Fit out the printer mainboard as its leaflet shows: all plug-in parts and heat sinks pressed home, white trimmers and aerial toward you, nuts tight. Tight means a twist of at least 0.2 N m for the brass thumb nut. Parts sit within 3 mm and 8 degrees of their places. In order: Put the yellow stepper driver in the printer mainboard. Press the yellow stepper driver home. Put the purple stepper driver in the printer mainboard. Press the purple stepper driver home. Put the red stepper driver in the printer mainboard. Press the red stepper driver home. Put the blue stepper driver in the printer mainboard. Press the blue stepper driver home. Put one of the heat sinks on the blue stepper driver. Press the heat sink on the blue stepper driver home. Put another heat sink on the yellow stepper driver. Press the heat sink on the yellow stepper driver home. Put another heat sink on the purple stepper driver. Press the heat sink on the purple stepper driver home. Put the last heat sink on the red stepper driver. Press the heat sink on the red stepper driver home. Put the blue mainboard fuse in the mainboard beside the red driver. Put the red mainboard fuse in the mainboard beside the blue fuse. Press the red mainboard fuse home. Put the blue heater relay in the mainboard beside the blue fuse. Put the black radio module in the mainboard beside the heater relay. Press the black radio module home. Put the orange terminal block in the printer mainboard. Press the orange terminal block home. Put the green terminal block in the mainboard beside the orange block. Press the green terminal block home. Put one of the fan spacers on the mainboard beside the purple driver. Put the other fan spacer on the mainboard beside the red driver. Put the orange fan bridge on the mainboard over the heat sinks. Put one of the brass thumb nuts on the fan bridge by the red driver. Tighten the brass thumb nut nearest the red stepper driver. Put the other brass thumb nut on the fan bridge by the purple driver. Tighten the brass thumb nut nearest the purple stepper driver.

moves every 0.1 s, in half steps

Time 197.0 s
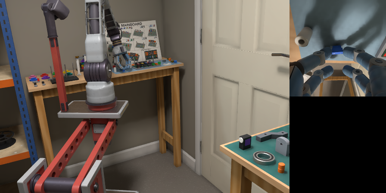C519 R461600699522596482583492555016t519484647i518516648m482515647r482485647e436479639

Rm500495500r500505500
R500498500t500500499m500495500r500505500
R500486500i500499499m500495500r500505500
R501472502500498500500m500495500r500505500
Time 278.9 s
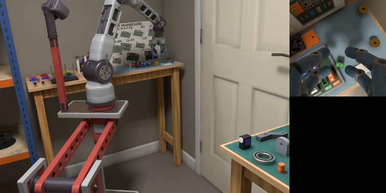C519 R521587741500588547599505491024t518480647i518520647m482520646r482480647e464488650

R506518506508532505500
R504520502508530505500
R504524502504520502500
R502526503
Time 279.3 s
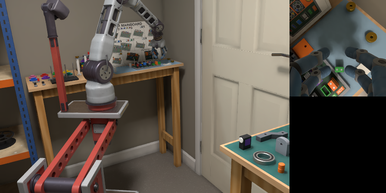C519 R522591742507586550595509471024t518480647i518520647m482520646r482480647e464488651

R501518502
hold
hold
hold
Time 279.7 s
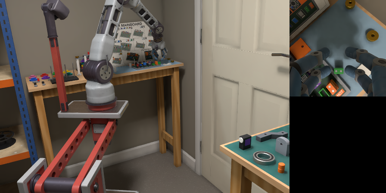C519 R522594742507586550595509471024t518480647i518520647m482520646r482480647e464488652

R499516498500502500500
R498530497500504500500
R499528498500504500500
R502518499t500502500i500498500m500499500r500502500
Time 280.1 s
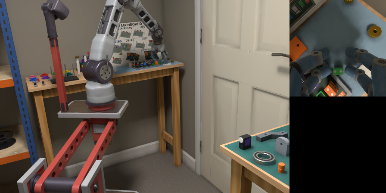C519 R522599742509586550595509469024t518480647i518520647m482520646r482480647e465489653

R500510500t500506500i500495500m500496500r500505500
R500504500r500505500
Rt500506500i500495500m500496500r500505500
R500502500t500506500i500495500m500499500r500502500
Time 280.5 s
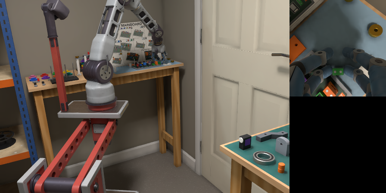C519 R522599742508586550595509469012t518487647i518515647m482517647r482483647e466490654

Rt500506500i500495500m500501500r500500499
Rt500506500i500495500
Rt500506500i500495500
Ri500495500
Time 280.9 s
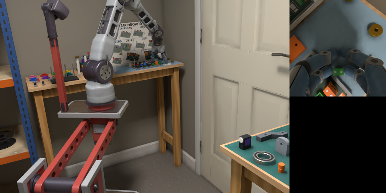C519 R522600742508586550595509469000t518495647i518509647m482519647r482483646e466490654

R500498500i500495500r500499501
R500486500t500503498i500496498m500495499r500503499
R500472500t500504498i500495497m500494498r500505499
R498462497497506502500t500505498i500494497m500494498r500506498
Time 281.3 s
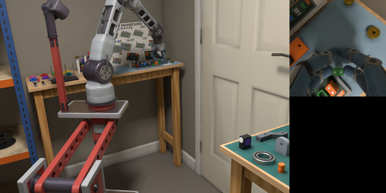C519 R522596742509587549594509468000t518495647i518508647m482517646r482484646e465489653

R495458496493516507500
R492464495490524506500
R491476494487528506500r500505499
R489484490489532505500
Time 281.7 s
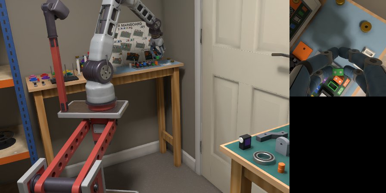C519 R521589740513591540586510451000t518496647i518508647m482517646r482484646e461487651

R487488487489534502500
R486492485493534500500t500503498i500495498
R486496485496534498500
R483498484498534497500
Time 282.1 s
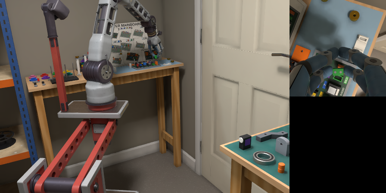C519 R518588737523592532571507430000t518496646i518508647m482517646r482484646e456485649

R482502483500534496500
R484506482503534493500
R485508483506532491500
R486512485508532490500
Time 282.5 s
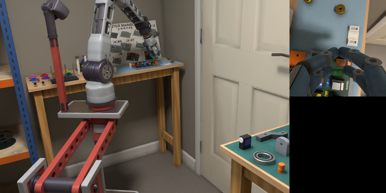C519 R515589733535589528553506415000t518496646i518508647m482517646r482484646e451483647

R487514487511528491500
R492518491510520494500i500496498
R494520494505510497500t500503499
R497514499502504499500
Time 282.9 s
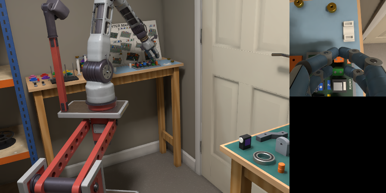C519 R513592731542586528542509410000t518496646i518508646m482517646r482484646e449483647

R499504498
hold
Rt500502498
hold
R501502502
R501508502498500504500
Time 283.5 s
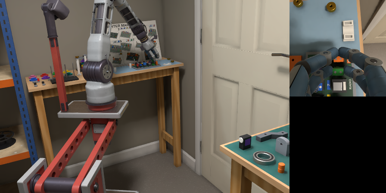C519 R513593731542586528542509410000t518495646i518508646m482517646r482484646e449483647

R501512502497498507500
R500510500499498506500
R499508498499500503500
R500508500
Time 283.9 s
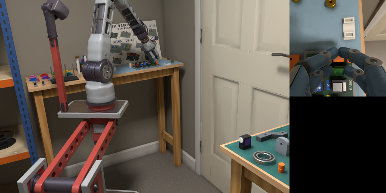C519 R513595731539588527542509410000t518495646i518508646m482517646r482484646e451483648

R500508500
R500506500
R500506500
hold
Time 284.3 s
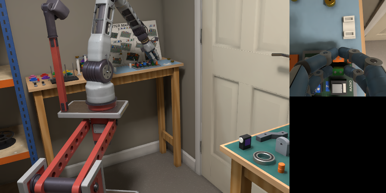C519 R513596731539588527542509410000t518495646i518508646m482517646r482484646e451484649

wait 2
Rt500501500i500498499m500496499r500504499
Rt500493500i500505500m500499499r500500499
Rt500485501i500513501m500503500r500496500
Rt500484500i500514501m500504500r500495500
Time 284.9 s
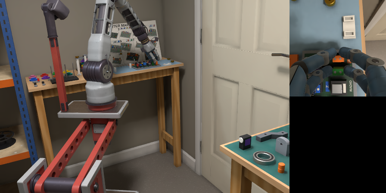C519 R513596731539588527542509410009t518488646i518512646m482518646r482483646e451484649

hold
Rt500496500
hold
Ri500500499
Rt500501500
Ri500499500
Rt500501500
